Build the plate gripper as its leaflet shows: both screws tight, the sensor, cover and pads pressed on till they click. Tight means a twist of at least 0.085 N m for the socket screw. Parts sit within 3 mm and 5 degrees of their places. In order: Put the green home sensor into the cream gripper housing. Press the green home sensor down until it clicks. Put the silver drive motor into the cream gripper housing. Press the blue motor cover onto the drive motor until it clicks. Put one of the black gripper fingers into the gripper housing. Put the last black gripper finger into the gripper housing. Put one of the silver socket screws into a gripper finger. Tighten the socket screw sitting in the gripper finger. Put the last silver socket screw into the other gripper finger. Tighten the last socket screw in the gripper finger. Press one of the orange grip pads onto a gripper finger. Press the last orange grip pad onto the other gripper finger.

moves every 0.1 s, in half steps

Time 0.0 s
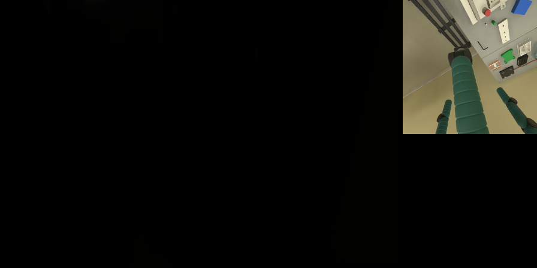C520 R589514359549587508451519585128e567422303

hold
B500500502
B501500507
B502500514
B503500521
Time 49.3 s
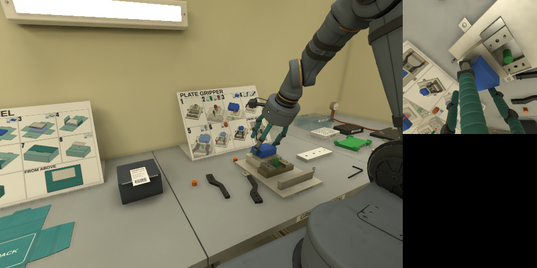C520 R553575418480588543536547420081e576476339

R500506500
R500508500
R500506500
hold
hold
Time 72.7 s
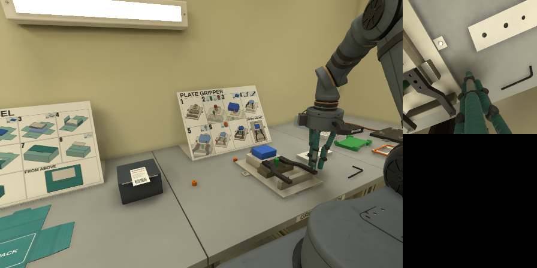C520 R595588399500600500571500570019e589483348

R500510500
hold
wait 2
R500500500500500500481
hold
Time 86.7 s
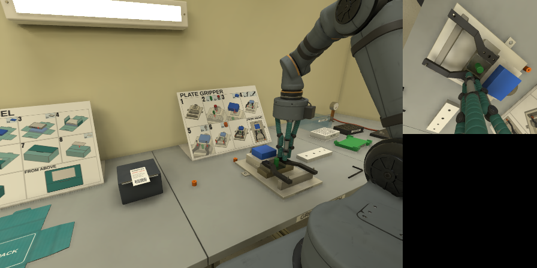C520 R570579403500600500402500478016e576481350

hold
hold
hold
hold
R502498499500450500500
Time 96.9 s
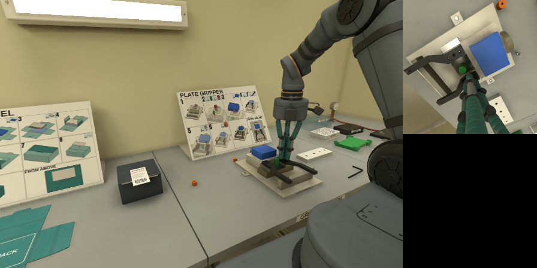C520 R570579403500600500448500585008e577481349

R502494499499620498500
R502494499502622499500
R502494499502620499500
R502494499500622500500
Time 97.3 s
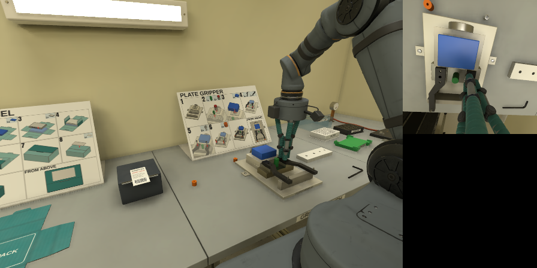C520 R569579403500600500534500594008e577481349

R502494499500620500500e504502498
R502494499502620499500
R502494499502620499500
R502494499500622500500
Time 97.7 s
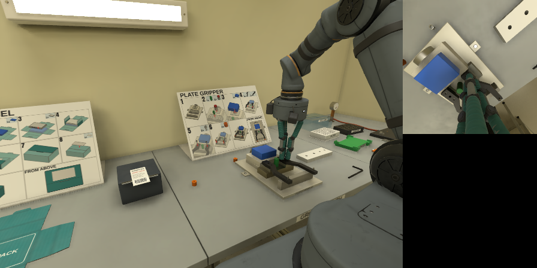C520 R569579403500600500595500532008e577481349

R502494499500622500500
R502494499502620499500
R502494499501622497500e500502496
R502494499500622500500
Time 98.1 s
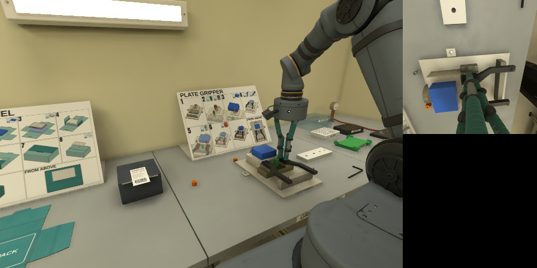C520 R569579403500600500584500446008e577481349

R502494499502622499500
R502494499502620499500
R502494499499620498500
R502494499500620500500
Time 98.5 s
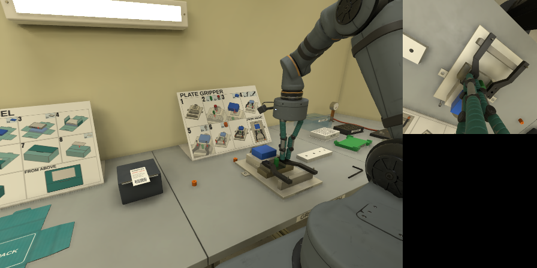C520 R569579403500600500509500400008e577481350

R502494499502622499500
R502494499501622497500e501502497
R502494499499622498500
R502496499500620500500
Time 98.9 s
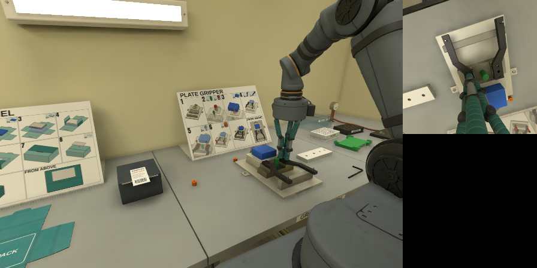C520 R569579403500600500428500431008e577481350

R502496499502612499510
R502496499501572497507
R502496499499528498500
R499500498
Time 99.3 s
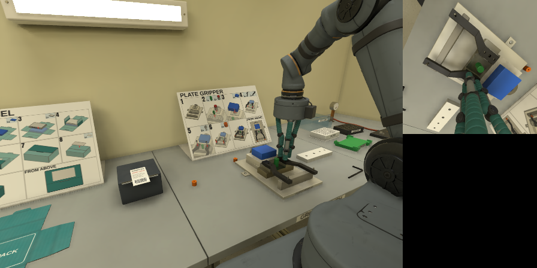C520 R570579403500600500402500478016e576480349

R497500499500490500500
R497498499500448500500
R500496500498404501500
R501496502498384501500
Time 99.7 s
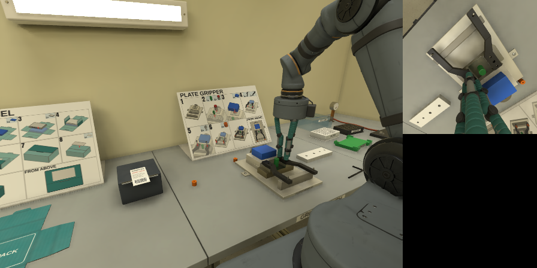C520 R570578402500600500416500445016e576480349

R500500500500378500500
R499500498500378500500
R500500500500378500500e504506498
R501500502498378501500
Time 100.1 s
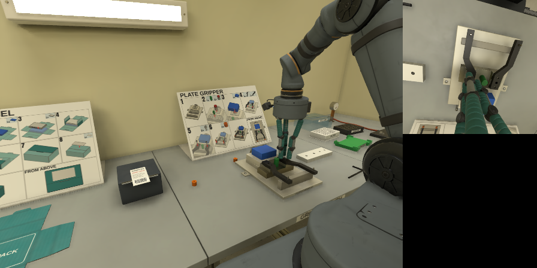C520 R569578403500600500491500400016e576480349

R502500499498378501500
R500500500499378503500
R500500500501380502500
R500500500500380500500
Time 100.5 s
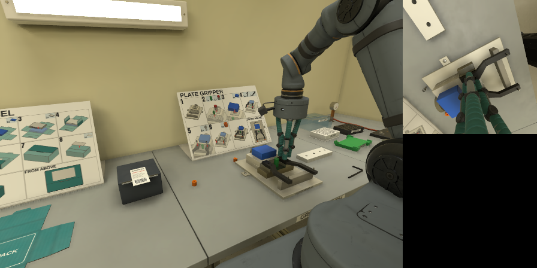C520 R570578403500600500572500431016e577480349

R500500500500380500500
R500500500498380501500
R500500500498378501500e504506498
R500500500500378500500
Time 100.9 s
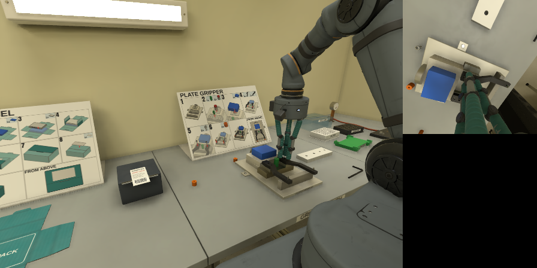C520 R570578403500600500599500513016e577481349

R500500500500378500500
R500498500500380500500
R500500500498380501500
R500500500498378501500
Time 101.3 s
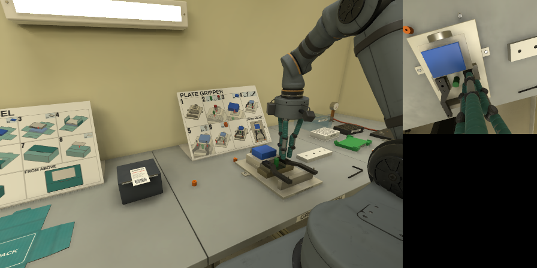C520 R570578403500600500552500586016e577481349

R500500500500378500500
R500500500500378500500
R499500498500378500500e502506499
R500502500500378500500
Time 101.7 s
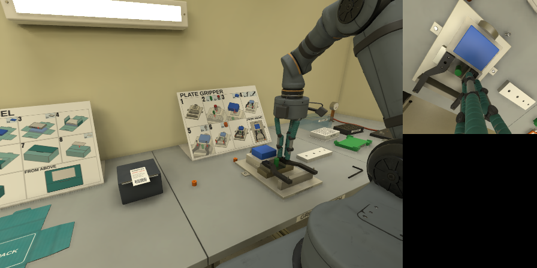C520 R570578403500600500464500593016e577481349

R500504500500388500484
R501502502500430500500
R500502500500474500500
hold
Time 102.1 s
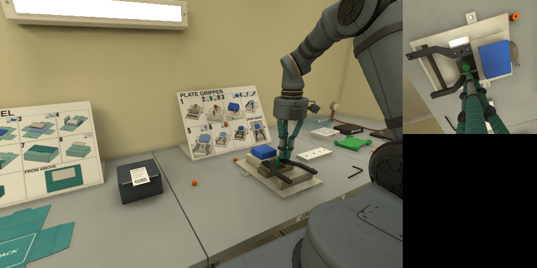C520 R569579403500600500421500562008e577481349

hold
hold
hold
hold
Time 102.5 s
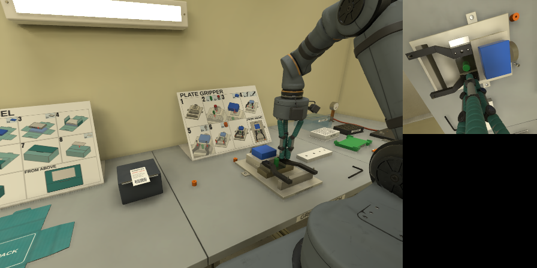C520 R569579403500600500421499562007e577481349

R502500499499550498500
R502502499499600498500
R502502499500620500500
R502502499500620500500e503504501
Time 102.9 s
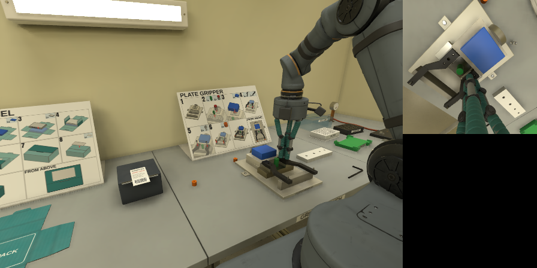C520 R569579403500600500468500595007e577481349

R502502499500622500500
R502502499500620500500
R502502499500622500500
R502502499500622500500
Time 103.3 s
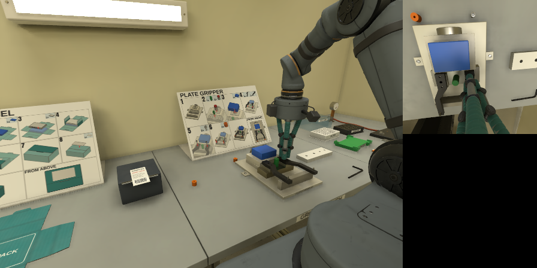C520 R569579403500600500554500584007e577481349

R502502499500622500500
R502502499500620500500e502504499
R502502499500620500500
R502502499500622500500
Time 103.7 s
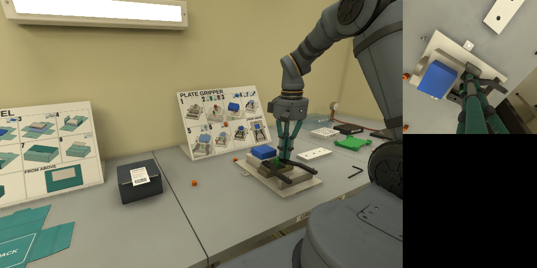C520 R569579403500600500598500521007e577481349

R502502499500622500500
R502502499499622498500
R502502499499622498500
R502502499500620500500e504504498
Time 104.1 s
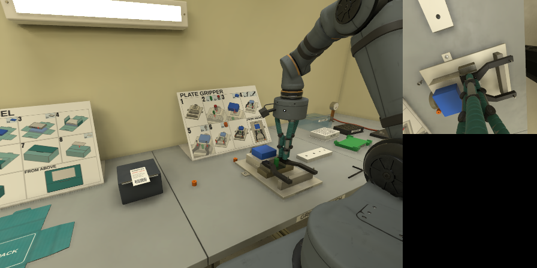C520 R569579403500600500569500428007e576480350

R502502499502620499500
R502500499502622499500
R502500499500620500500
R502500499500620500500
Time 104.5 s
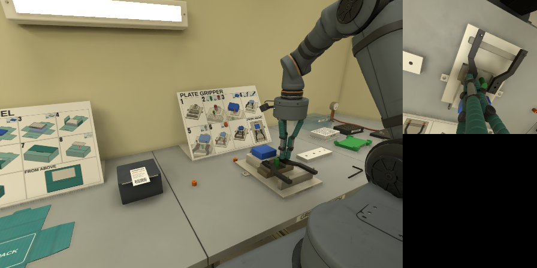C520 R569579403500600500487500401007e577481349

R502500499499622498500
R502500499499618498500e501504502
R500500500500490500500
hold
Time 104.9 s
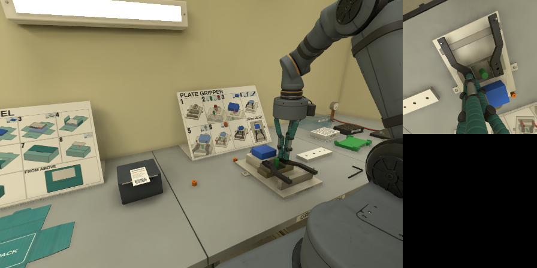C520 R570579403500600500439500421008e577481349

hold
hold
hold
R500500500500498500510
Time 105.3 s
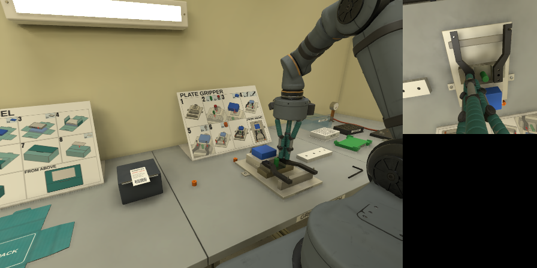C520 R570579403500600500449500414007e577481349

R500500500500498500508
hold
hold
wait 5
R500502500
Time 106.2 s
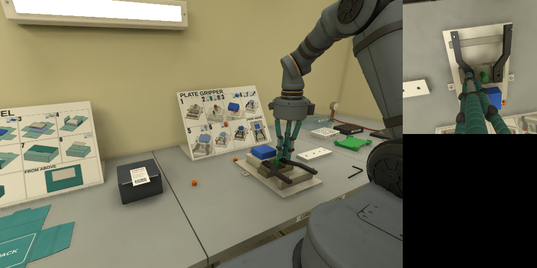C520 R569579403500600500450500413015e577481349

hold
hold
hold
R498482501502496499500
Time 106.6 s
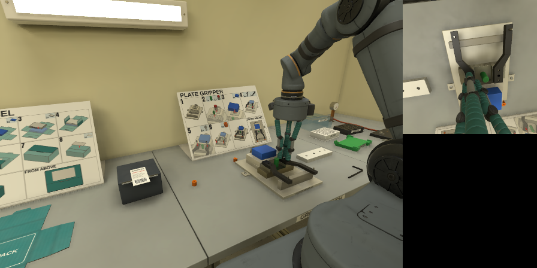C520 R570579403500600500450500413015e577481349

R498462505506490499522
R496450520521472501500
R492450535536452501500
R484458554547436495500
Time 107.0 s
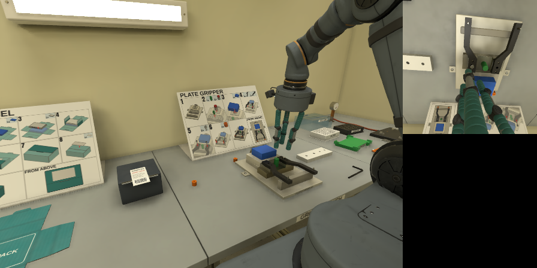C520 R568569408498598519475518405035e578477341

R478470570548426488500
R475484578533420482500
R476494580515418475500
R477506577489418472500
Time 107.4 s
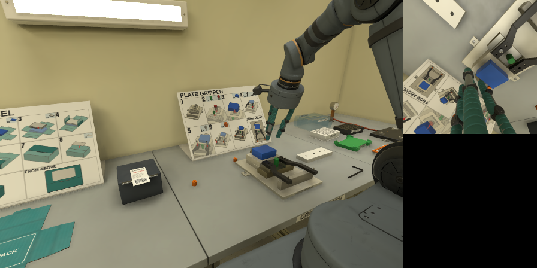C520 R563565424494594535535534413037e577477341

R477516571469420473500
R478532561458428478500
R483546548458440482500
R491558527470458488500
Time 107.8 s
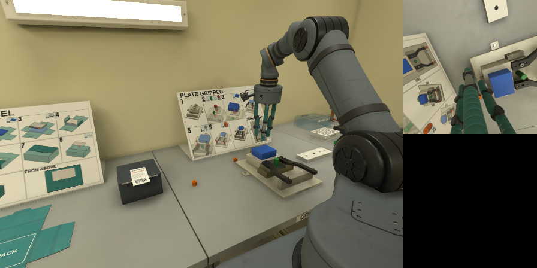C520 R559573436498600504577504436037e568491372

R496564511486476494500
R502552499495490498500
R502536499
R500522500
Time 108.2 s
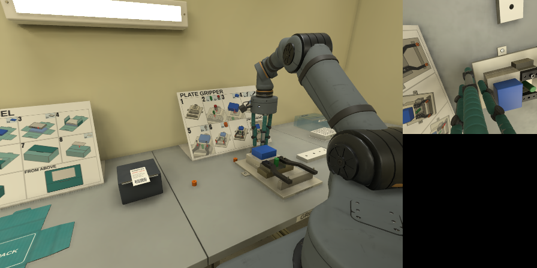C520 R559582437500600499581500442038e565498380

R500510500502500499500
hold
hold
hold
R498500501
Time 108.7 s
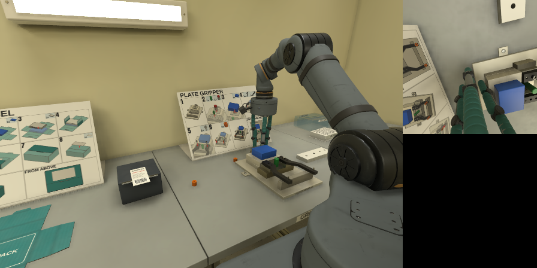C520 R559584437500600500581500442038e565498380

R498500501500500500491
R497506499
R498514496500500500484
R498518496
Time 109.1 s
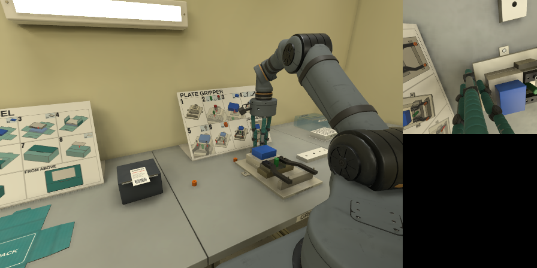C520 R559585436500600500581500442026e565498380

R499516498501498502493
R500514500
R500510500500500500500
R500506500
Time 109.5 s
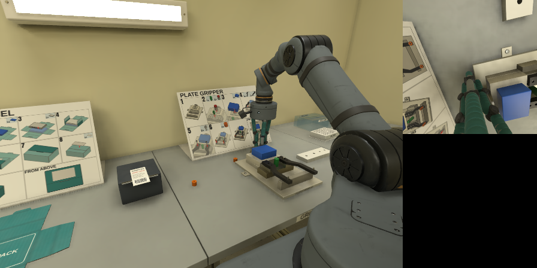C520 R558588436500600500582500442019e566499380

hold
hold
R500500500500500500481
hold
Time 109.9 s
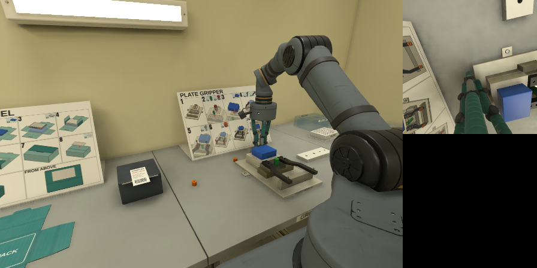C520 R558588436500600500582500442017e566499380

hold
hold
hold
hold
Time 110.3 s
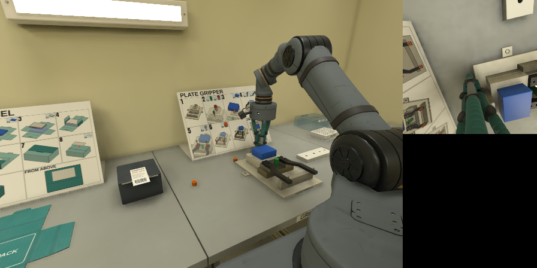C520 R558588436500600500582500442009e565499380

hold
hold
hold
hold
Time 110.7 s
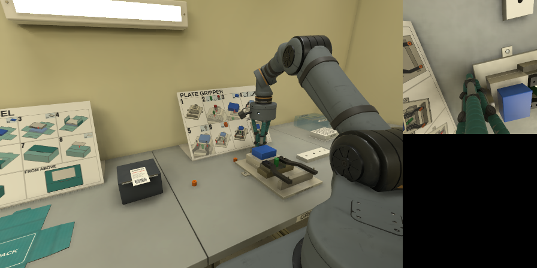C520 R558588436500600500582500442008e565499380

R500484500503496501500
R500470500507488501500
R500460500520474499500
R500458500533460500500
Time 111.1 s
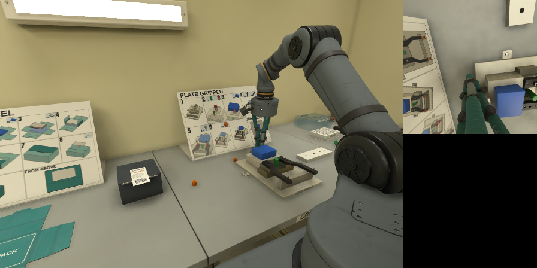C520 R558582437499599510589505454008e567495375

R497454495545448496500e533448393
R497450488552440493500
R497448479545434487500
R495452471534430479500
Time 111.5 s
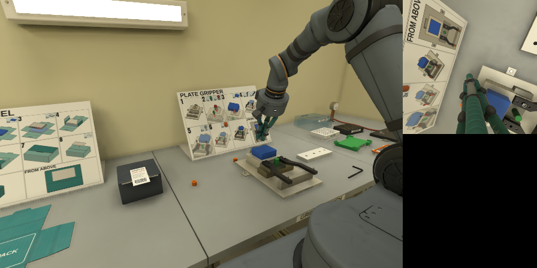C520 R558571433495590543600505501008e573484351

R493462463521426470500
R493470457509422463500
R493476452502420459500
R494482450504416458500
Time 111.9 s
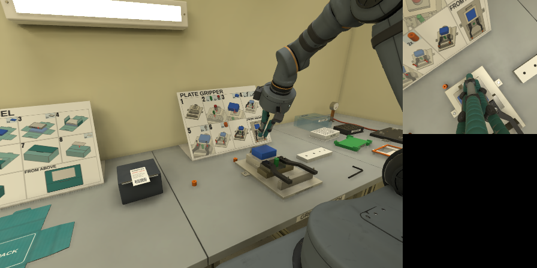C520 R556565425493588547585481549008e576478338

R494488445504414458500
R493490444503414456500
R492494446503414456500
R492498446506414457500
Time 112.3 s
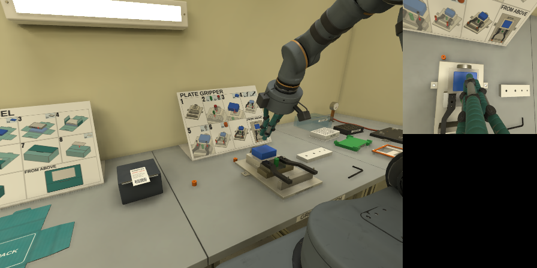C520 R555563412491588546521456587008e577474328

R494504445505416460500
R494508445504418462500
R492514451498422463500
R494520456487426464500
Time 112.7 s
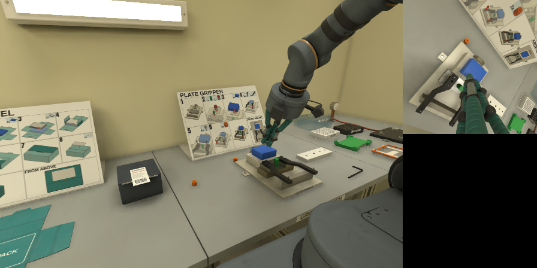C520 R553565401490590542457458580008e579472320

R497528466470430466500
R497532475458434469500
R498532483454442473500
R501526488457452481500
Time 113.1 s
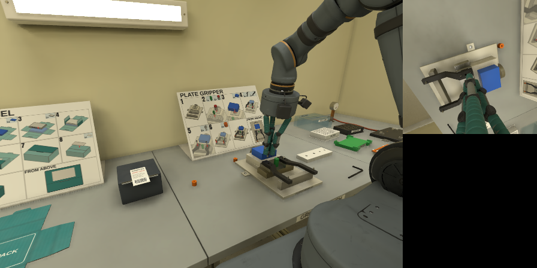C520 R553571395497599511418491557008e574474333

R501522493470464488500
R501518497484478494500
R501510497494488496500
R500504500
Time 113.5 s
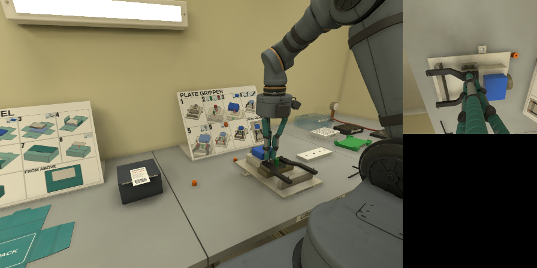C520 R553574395501600500410501545008e570477344

hold
hold
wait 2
R503502501
R504502503
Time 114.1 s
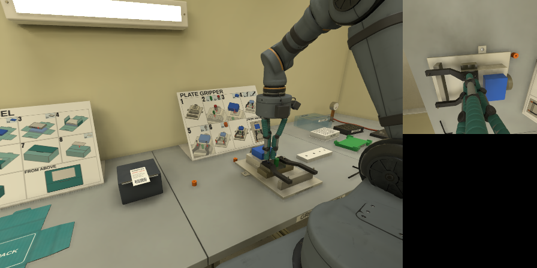C520 R553575395501600500410501545008e570477344

R504502503
R501502502
R500506500
R500510500
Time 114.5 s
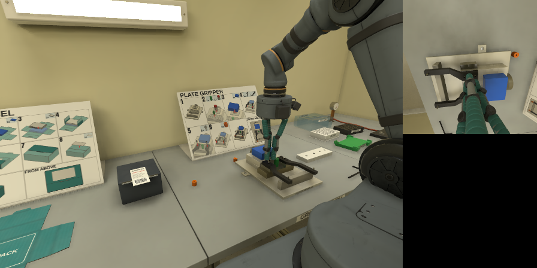C520 R554576395501600500411501545008e570478345

R500510500e504510498
R500510500e504510498
R500510500e501504502
R500510500
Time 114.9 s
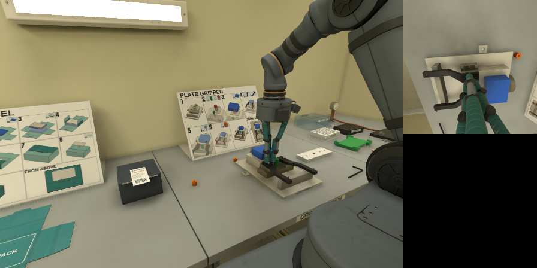C520 R554578395501600500411501545008e570479345

hold
hold
R500500500
hold
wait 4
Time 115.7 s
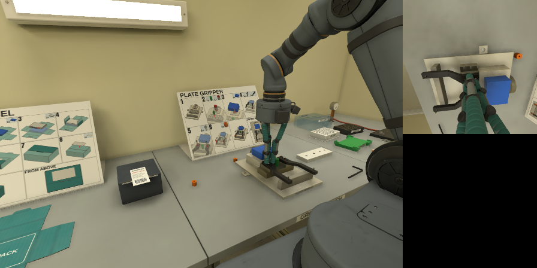C520 R554578395501600500411501545008e570479345

R500500500500550500500
R500500500500600500500
R500500500500620500500
R500500500502620499500
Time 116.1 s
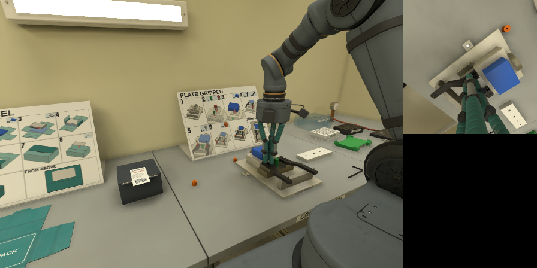C520 R554578395500600499460501592008e570479345

R500500500502620499500
R500500500500620500500
R500500500500622500500e504506498
R500500500500622500500
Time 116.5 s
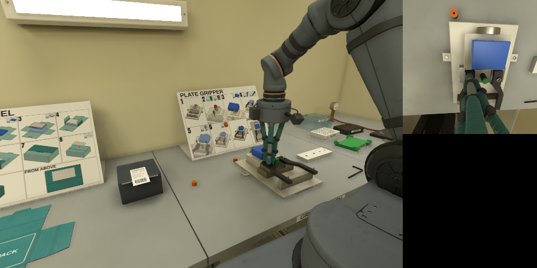C520 R554578395500600499546500589008e570479345

R500500500503622501500
R500500500500620500500
R500500500500622500500
R500500500500622500500
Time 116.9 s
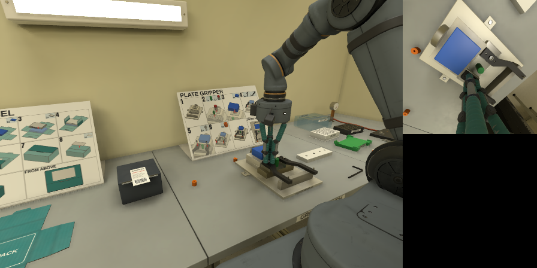C520 R554579395500600499598500519008e570479345

R500500500502622499500
R500500500502620499500
R500500500502620499500e504506494
R500500500502620499500
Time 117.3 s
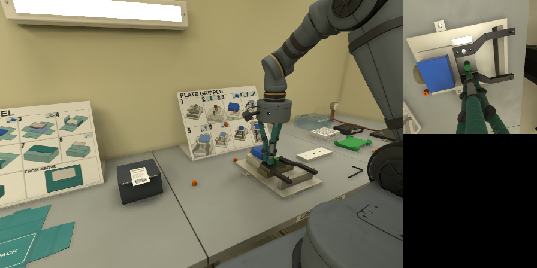C520 R554579395500600500576500435008e571479345

R500500500502622499500
R501500502500622500500
R501500502500622500500
R500500500502622499500
